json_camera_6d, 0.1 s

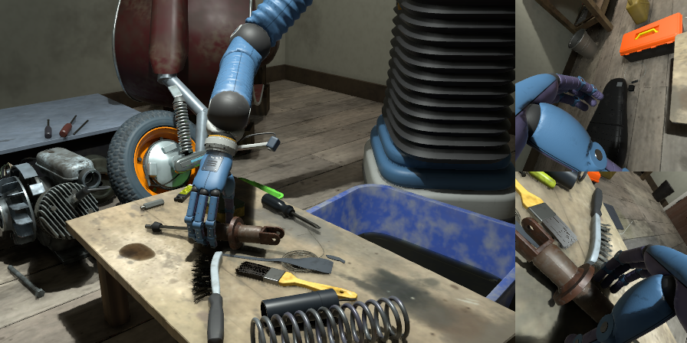R -76 115 1049, 1 93 37, -34 35 -87, 78, tips 16 -6 142, 23 87 143, 6 87 142, -10 87 137. L 484 -190 773, 1 93 38, 10 -38 92, 116, tips 15 27 139, 23 -111 142, 6 -111 142, -11 -112 137. Camera 770, -1 -93 -38
{"right": {"position": [-0.076, 0.115, 1.049], "rotation": [0.939, 0.120, -0.324, -0.345, 0.354, -0.869], "gripper": 0.078, "thumb": [0.016, -0.006, 0.142], "index": [0.023, 0.087, 0.143], "middle": [0.006, 0.087, 0.142], "ring": [-0.010, 0.087, 0.137]}, "left": {"position": [0.484, -0.190, 0.773], "rotation": [-0.995, -0.031, 0.098, 0.102, -0.376, 0.921], "gripper": 0.116, "thumb": [0.015, 0.027, 0.139], "index": [0.023, -0.111, 0.142], "middle": [0.006, -0.111, 0.142], "ring": [-0.011, -0.112, 0.137]}}

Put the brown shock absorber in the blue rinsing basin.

{"right": {"position": [-0.076, 0.123, 1.053], "rotation": [0.938, 0.122, -0.323, -0.345, 0.350, -0.871], "gripper": 0.066, "thumb": [0.015, -0.002, 0.142], "index": [0.023, 0.076, 0.143], "middle": [0.006, 0.077, 0.142], "ring": [-0.010, 0.077, 0.137]}, "left": {"position": [0.485, -0.191, 0.773], "rotation": [-0.995, -0.032, 0.097, 0.102, -0.375, 0.921], "gripper": 0.116, "thumb": [0.015, 0.027, 0.139], "index": [0.023, -0.111, 0.142], "middle": [0.006, -0.111, 0.142], "ring": [-0.011, -0.112, 0.137]}}
